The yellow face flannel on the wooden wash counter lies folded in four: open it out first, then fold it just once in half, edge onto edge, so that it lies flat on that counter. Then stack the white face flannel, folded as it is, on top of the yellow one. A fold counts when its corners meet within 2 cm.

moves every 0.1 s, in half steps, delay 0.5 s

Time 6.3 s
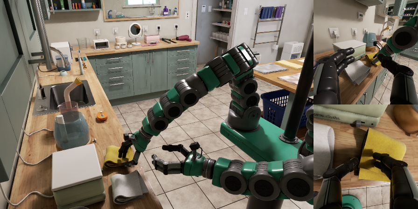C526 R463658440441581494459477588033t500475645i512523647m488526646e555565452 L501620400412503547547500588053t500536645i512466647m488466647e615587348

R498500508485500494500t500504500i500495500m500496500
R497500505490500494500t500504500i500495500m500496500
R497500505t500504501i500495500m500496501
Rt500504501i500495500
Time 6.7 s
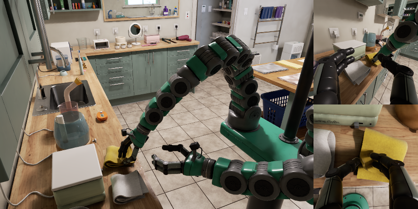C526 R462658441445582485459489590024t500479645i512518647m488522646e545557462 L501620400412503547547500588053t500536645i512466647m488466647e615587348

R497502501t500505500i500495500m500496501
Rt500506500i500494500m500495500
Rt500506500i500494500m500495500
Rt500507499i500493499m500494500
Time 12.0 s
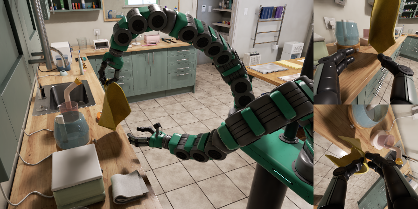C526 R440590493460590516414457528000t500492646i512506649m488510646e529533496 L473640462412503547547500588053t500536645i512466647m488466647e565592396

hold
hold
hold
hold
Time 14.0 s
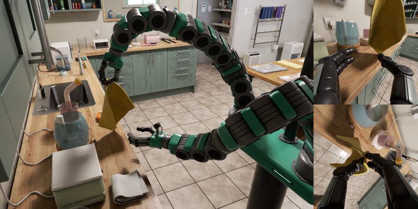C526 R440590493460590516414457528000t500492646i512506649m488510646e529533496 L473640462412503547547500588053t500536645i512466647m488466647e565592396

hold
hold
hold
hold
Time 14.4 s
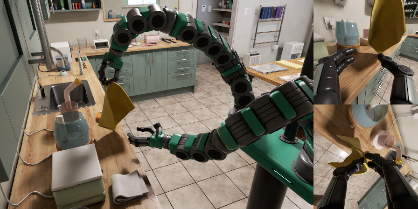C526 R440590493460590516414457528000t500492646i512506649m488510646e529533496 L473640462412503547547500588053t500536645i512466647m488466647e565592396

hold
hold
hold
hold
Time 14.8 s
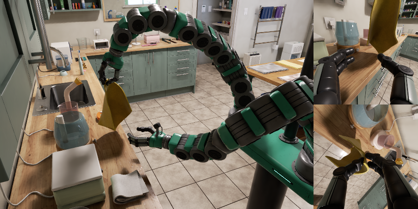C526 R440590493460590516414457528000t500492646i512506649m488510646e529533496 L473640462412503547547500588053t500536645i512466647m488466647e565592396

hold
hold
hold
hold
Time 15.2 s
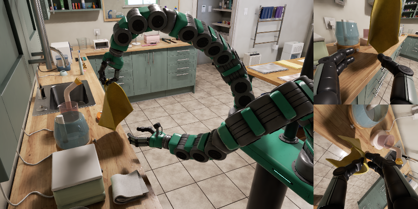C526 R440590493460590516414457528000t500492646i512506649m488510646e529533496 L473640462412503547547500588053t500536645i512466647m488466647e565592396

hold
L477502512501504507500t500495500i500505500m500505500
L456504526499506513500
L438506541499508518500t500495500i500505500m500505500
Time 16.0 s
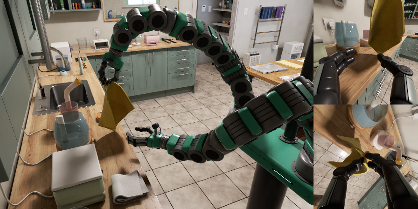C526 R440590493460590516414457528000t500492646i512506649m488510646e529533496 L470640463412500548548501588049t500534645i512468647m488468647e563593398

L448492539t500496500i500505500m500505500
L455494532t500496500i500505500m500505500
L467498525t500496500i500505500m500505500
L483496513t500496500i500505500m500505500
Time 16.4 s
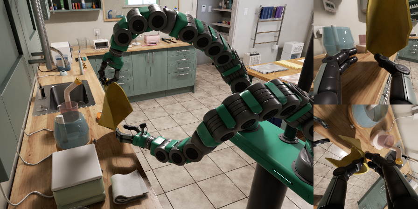C526 R440590493460590516414457528000t500492646i512506649m488510646e529533496 L455641472417491555554508584037t500528645i512473647m488473647e551599411

Lt500496500i500505500m500505500
L501500503500500500500t500496500i500505500m500505500
Lt500496500i500505500m500505500
Lt500496500i500505500m500505500
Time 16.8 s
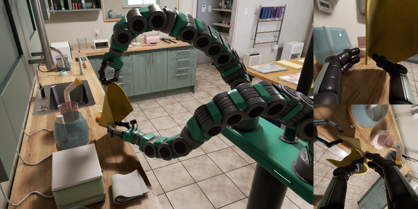C526 R440590493460590516414457528000t500492646i512506649m488510646e529533496 L446640479417489555554509583027t500523645i512478647m488478647e544602424

L500500500t500496500i500505500m500505500
Lt500496500i500506500m500506500
Lt500496501i500506500m500506500
Lt500496501i500506500m500506500
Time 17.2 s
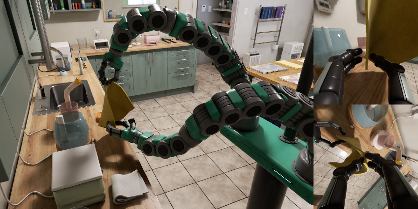C526 R440590493460590516414457528000t500492646i512506649m488510646e529533496 L443639480417488555554509584015t500518645i512485647m488485647e543602426

Lt500495500i500506500m500506500
Lt500493499i500506499m500506499
Lt500492499i500506499m500506499
Lt500489495i500509496m500509496
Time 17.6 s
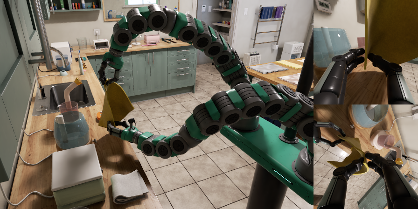C526 R440590493460590516414457528000t500492646i512506649m488510646e529533496 L443639480417488555554509584005t500513645i512491647m488491647e543602427

Lt500481490i500516492m500516492
Lt500474486i500522489m500521489
hold
Lt500475486
hold
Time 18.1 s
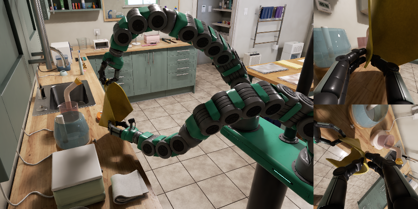C526 R440590493460590516414457528000t500492646i512506649m488510646e529533496 L443639480417488555554509584000t500511648i512494649m488494648e543602427

hold
R500500500500496500500 L499498497498500499500
R494502503492484502500 L502486480485502494500
R487504507479472504500 L504470461471502490500
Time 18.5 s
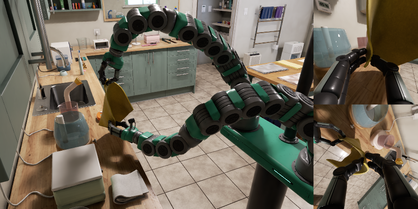C526 R440590493460590516414457528000t500492646i512506649m488510646e529533496 L443639480417488555554509584000t500510647i512495648m488496648e543602427

R482506511469460506500 L507452442457504487500
R477506512466450508500 L509448431445506483500
R475510511463446509500 L507438423439506482500
R476514510461446508500 L504440429440506480500
R479516504463450509500 L502438439446504481500e527384517
R481518501468456507500 L501446450452502484500e524408530
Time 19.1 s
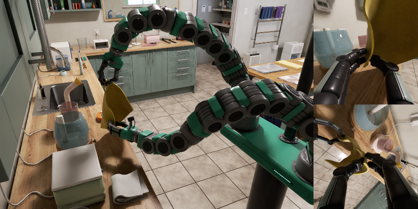C526 R439590493458591506412458522000t500492646i512506649m488510646e530531500 L444636476417496556555516582000t500510647i512495648m488496648e545595422

R484520496471460507500 L500444459457502487500e521426540
R483522493471460507500 L500446463457502487500e517440544
R484526491469460506500 L500446468458502485500e513456537
R484526491472462505500 L499452469459504486500e506470526
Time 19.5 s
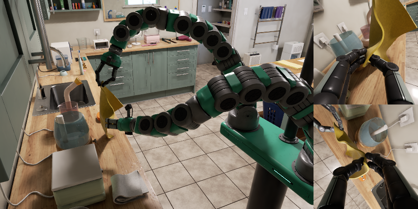C526 R434592494458586472410457503000t500492646i512506649m488510646e526530521 L446627464420524555560537571000t500510647i512495648m488496648e551568415

R484524491476466505500 L497464473466504488500
R484520491479470504500e436584533 L493468475471502490500
R482522492479472504500e435590534 L491470474473502491500
R476526489485482503500e441590524 L483484477482502495500e477506492
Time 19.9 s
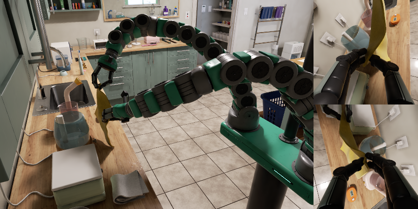C526 R430596493470573438415450483000t500492646i512506649m488510646e515541537 L446614452426552542567553552000t500510646i512495648m488496648e555552422

R468532484 L472510477
R483544493 L486536492500500500500
R511550501498500499500 L512550502
R533554514 L535552515
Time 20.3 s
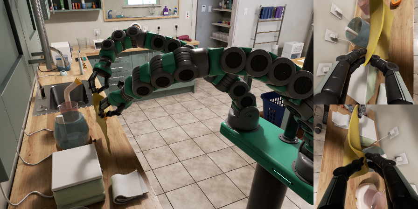C526 R427600491485560421422444472000t500492646i512506649m488509646e501558544 L445606446432568528573558536000t500510646i512495648m488496648e555548426

R547558518 L546558519
R556562523 L556560523
R564566525 L564566525
R565568527 L568570527
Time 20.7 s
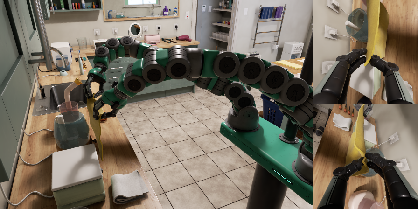C526 R423607488491554417426441469000t500492646i512506649m488509646e492572546 L442607442435572522575558531000t500509646i512496648m488496648e551551424

R568568527 L568568529
R568566527 L569566528
R567568528e534512533 L569570528
R561564525 L563566526
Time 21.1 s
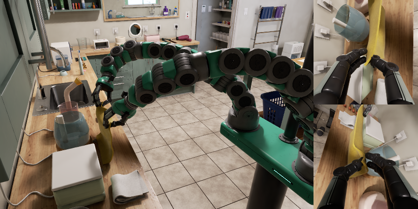C526 R432619492491553416425440470000t500492646i512506649m488509646e499566549 L450618446434571523574559531000t500509646i512496648m488496648e557549429

R554560522 L556558523
R548552520503498499500 L551552520
R545550518 L545548518
R544548520 L545552518
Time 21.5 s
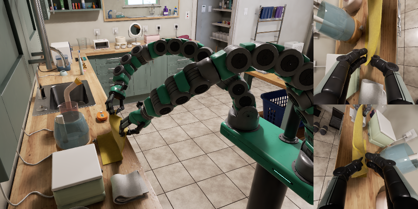C526 R446633497491553416425440471000t500492646i512506648m488509646e507565555 L465633451434571523574559531000t500509646i512496648m488496648e564549432

R545548518 L545550518
R541544514 L540544518i500519490
R532536513 L535538515
R519524511 L521524507
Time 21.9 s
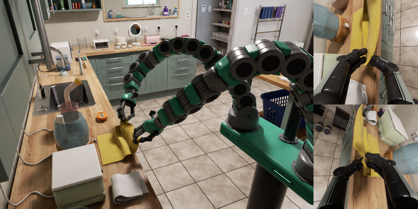C526 R458646502491553416425440470000t500492646i512506649m488509646e513569562 L477646456434571523574559531000t500509646i512496648m488496648e567552428

hold
L502502501
hold
hold
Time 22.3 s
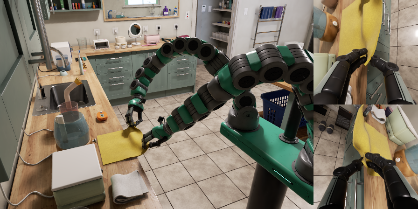C526 R467656505491554416425441470000t500492646i512506649m488509646e517573568 L486656460434572523575559531000t500509646i512496648m488496648e568558424

hold
R490476497 L489476496
R481450494 L478450490
R471428490 L469428485
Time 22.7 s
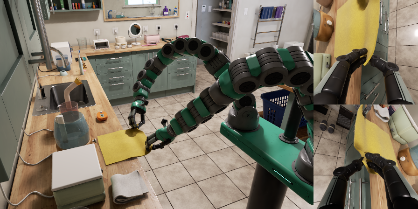C526 R469659507491554416425441470000t500492646i512506649m488509646e518574569 L488659461434572522575559531000t500509646i512496648m488496648e568560423

R465416489500500500500 L464414482
R465406489 L467408486
R470406488 L468406487
R471404490 L472402489500502500500
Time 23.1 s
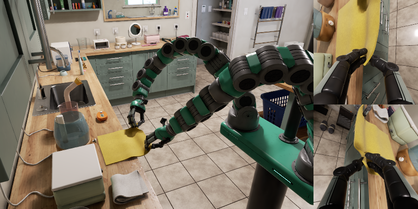C526 R468656506492554416425441469000t500492646i512506649m488509646e518573569 L487656461434572522575559531000t500509646i512496648m488496648e569559424

R475402491 L475402491
R478408490 L475406491
R479416493 L478418490
R479434493498500499500 L478432490
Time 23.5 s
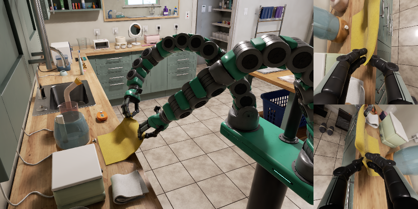C526 R461638504492555417425442469000t500492646i512506649m488509646e518564564 L480638458434572522575559531000t500509646i512496648m488496648e572547432

R477454492 L481452489
R472490489 L471488486
R467524486 L465524485
R456542484 L455544482
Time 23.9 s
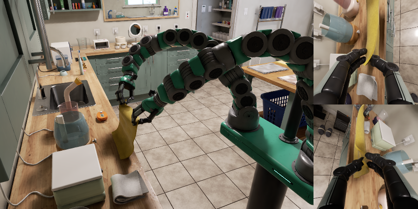C526 R457621502492555417425441469000t500492646i512506648m488509646e519554559 L476621456435573522575559530000t500509646i512496648m488496648e576539439

R448542482 L450542479
R444546477 L444544477t500476487
R444546477 L442544476
R444546477 L443548475
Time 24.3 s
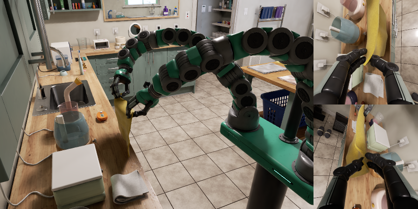C526 R451612500492555417425442469000t500492646i512506648m488509646e517552556 L470612453435573522575559530000t500509646i512496648m488496648e575537438

R446550478 L447552477
R454550483e461548487 L455548482
R466550488 L466552483
R477540492 L475540488
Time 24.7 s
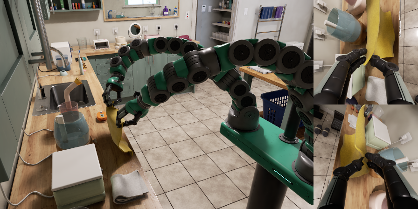C526 R441621495493554416425442469000t500492646i512506648m488509646e507562552 L459621449435573522575558530000t500509646i512496648m488496648e564544434

R483532493 L482530492
R490516497 L491516495
R497504498
R500498500 L498500499
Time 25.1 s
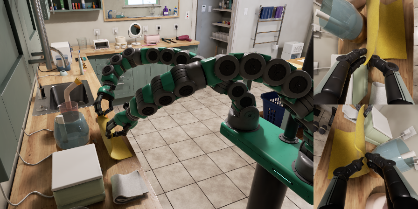C526 R430631492493554416425442469000t500492646i512506648m488509646e496574548 L449631445435573522576558530000t500509646i512496648m488496648e553555429

hold
L500500500
hold
hold
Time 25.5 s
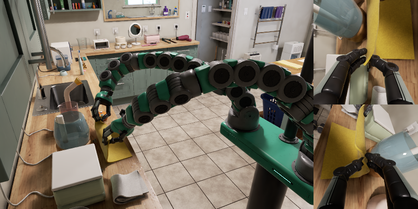C526 R427637490492554416425442469000t500492646i512506648m488509646e493580547 L446637444435572523575559530000t500509646i512496648m488496648e549560427

R502512505498496508500 L507512508497496505500
R505522512495494513500 L516524516495492513500
R508526514495494513500 L521528519494490515500
R512522511496496511500 L520522514493492512500e520502530
R515522511496496511500 L519518511494494510500e515502518
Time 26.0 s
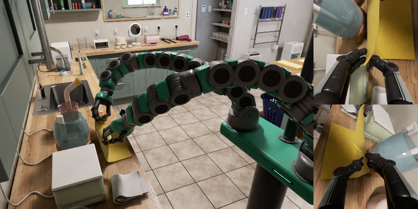C526 R427637490492554416425441469000t500492646i512506648m488509646e493579547 L446637444434572523575559530000t500509646i512496648m488496648e549560427

R515520511496496511500 L519518511494496510500
R515520511496498511500 L522520510492496509500
R517520510495500509500 L522520510493498508500
R519520511496500507500 L523520508495498509500
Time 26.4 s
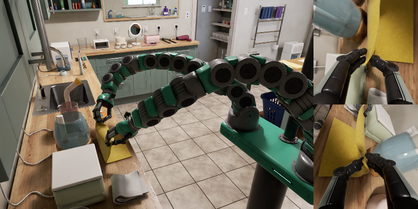C526 R428640492491551415430435469000t500492646i512506648m488509646e493582549 L448640446429568518569565532000t500509646i512496648m488496648e552560431

R519520511498498508500 L524526511495498509500
R523524513497498510500 L527532513493498508500
R530532517495500509500 L529534514493498508500e514538483
R531534515495500509500 L529534514495498509500e514540483
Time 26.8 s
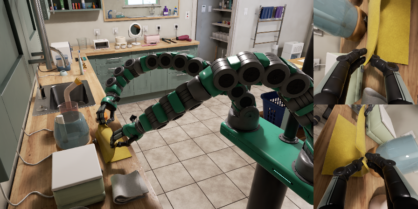C526 R431644494489547413437429470000t500492646i512506648m488509646e495583552 L452644448423563514563571531000t500509646i512496648m488496648e554561431

R525532512498500508500 L526532515495500509500e512542484
R519526511499500506500 L521528512496500507500e507536488
R514520508499500506500 L515520506497498505500e505526491
R506510506 L507512504e502514497
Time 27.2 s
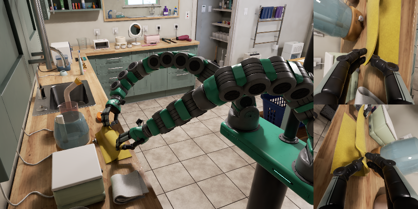C526 R436650496486543411442423472000t500492646i512506648m488509646e498585556 L457650451419558511558576528000t500509646i512496648m488496648e558568424

L502506501499500502500e499506497
R502500501
L501500498
hold
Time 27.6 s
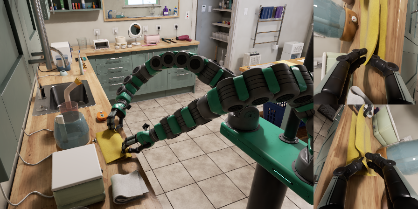C526 R441656499483540410446420474000t500492646i512506648m488509646e502588560 L462656453416553509554580526000t500509646i512496648m488496648e560576421

hold
hold
Rt500518490i500483491m500489495 Lt500481490i500515492m500514492
Rt500503496i500497496m500499498 Lt500495495i500501496m500500496
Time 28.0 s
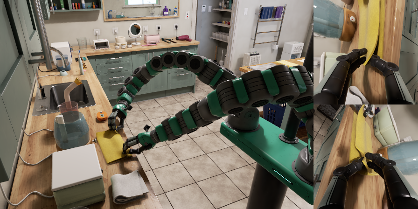C526 R442657499483540410447419475000t500492646i512506648m488509646e502589561 L463657454415552509553581525000t500509646i512496648m488496648e560578421

Rt500490499i500510498m500508500 Lt500508499i500488499m500487499
Rt500487500i500513498m500510500 Lt500512499i500485499m500485499
Rt500486501i500514499m500510501 Lt500514501i500484500m500485500
Rt500493501i500508500m500505501 Lt500507500i500492500m500492500
Rt500498500i500503500 Lt500502500m500497500
Rt500501500i500500501
R498498512 L508498493i500501500
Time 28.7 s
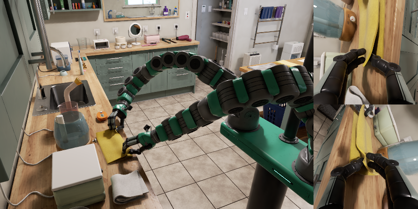C526 R442657499483540410447419474007t500488644i512511646m488513646e502589561 L463657454415552509553581525005t500512645i512490646m488490646e560578421

R496494528 L519494483
R497488542 L529490473
R495482550 L535488467
R493458542503504499500 L538470462
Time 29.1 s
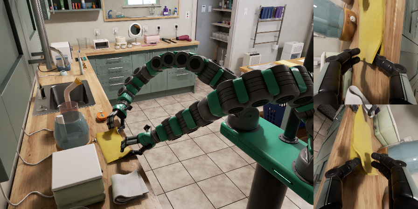C526 R442657499483540410447419474026t500478645i512521646m488520647e502589561 L463657454415552509553581525025t500522645i512479646m488479646e560578421

R494430522506510497500 L540446458
R499416490511514497500 L541424456
R506422457514518496500 L539416455
R513446425516518495500 L545424449503502495500
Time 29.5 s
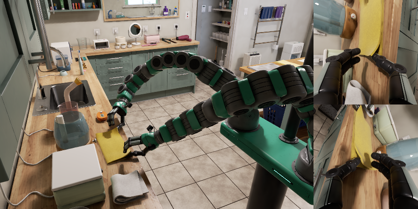C526 R441655505483540410447419474025t500479645i512521647m488520647e503589564 L468656450415552508552581525025t500522645i512480646m488479646e563577416

R521474402516518495500 L553442438505500487500
R525488390516520495500 L560454426505500482500
R528496389516520495500e534440402 L564464424505500480500
R529496388516518495500 L565472422505500480500
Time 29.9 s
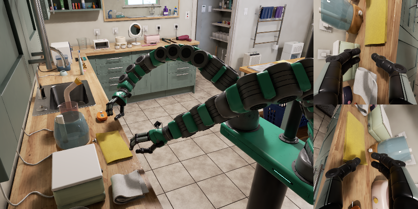C526 R440641508477545414444421474025t500479645i512520647m488520647e508578566 L476643441415552508552582525025t500522645i512480646m488479646e572568407

R529494388516518495500 L566472420505500480500
R526494388516518495500 L566474420506500478500
R527496387516518495500 L568474421506500478500
R527494387515518497500 L567472423505500480500
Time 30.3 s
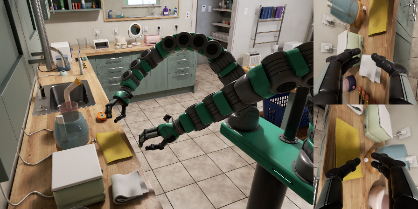C526 R443636490468554422439425474025t500479645i512520647m488520647e517561551 L486633430418557509557577527025t500522645i512480646m488479646e585551401

R525494386515520497500 L565472422505502480500
R525496386516520495500 L565472422506502478500e533462498
R528496385516520495500 L566472420506500478500e529466498
R524500392515518497500 L565472422507500479500e526472491
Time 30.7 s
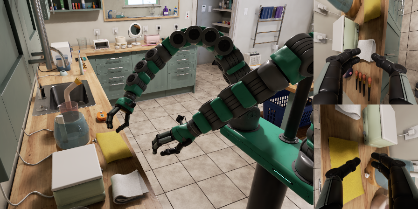C526 R450635464460564435432431474025t500479645i512520647m488520647e523551529 L502627412428568511568567530025t500522645i512480646m488479646e597538399

R523504394513514498500e557514355 L567474423507500479500
R519512405507508499500e536522396 L559478432505500482500
R518518416e520524428 L545480445503500486500
R514524423500502500500e513528441 L528488467503502490500
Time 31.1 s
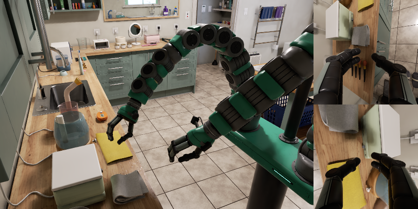C526 R455635441454572448427436476025t500479645i512520647m488520647e532545500 L516621396438577513576556532025t500522645i512480646m488479646e607529398

R513524425e511532444
R510522434
R508516449
R505508471
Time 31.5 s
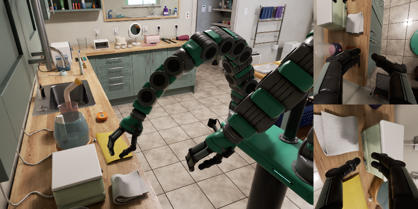C526 R460636420451576458424439478025t500479645i512520647m488520647e543547470 L530616381448584516582545534025t500522645i512480646m488479646e613524396

R502502488
L501498498
hold
L500500500
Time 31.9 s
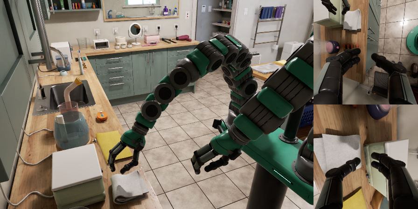C526 R463641407450577459424439478025t500479645i512520647m488520647e546553457 L532615378450585517584542534025t500522645i512480646m488479646e613523394

hold
hold
L497500501
hold
